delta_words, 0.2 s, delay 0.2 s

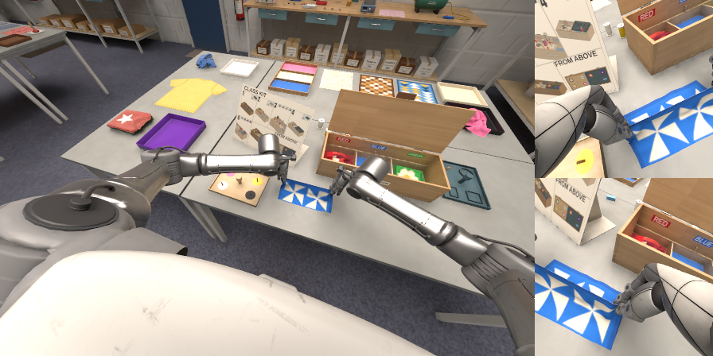R 287 671 406, -32 92 -22, 29 32 90, 0, tips 18 45 135, 28 53 135, 7 54 137, -12 51 132. L 78 671 473, 13 92 -37, -29 -32 -90, 0, tips 17 -43 135, 18 -54 135, 6 -49 134, -11 -52 132. Base. Head 20 54. Camera 744, 0 82 58, 100 0 0

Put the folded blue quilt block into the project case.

R right 6 down 24 away 16 tipnear 4 ccw 1 tipright 1t503525489i494487495m499490495 L right 5 down 25 away 15 tipnear 3 cw 1 tipleft 3t503473489i503515494m500504498
